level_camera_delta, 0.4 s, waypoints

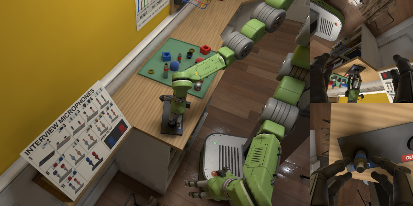R 110 874 650, -1 100 0, 28 0 96, 42, tips 18 -29 146, 18 29 146, -18 29 146, -18 -29 146. L 193 765 295, -18 87 47, -94 0 -35, 126, tips 18 74 147, 18 -74 147, -18 -74 147, -18 74 147. Base. Camera 946, 0 76 65, 100 0 0

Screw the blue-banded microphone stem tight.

R498499513500411500499t500500500i500500500m500500500r500500500 L500500500500500500500 B500500500
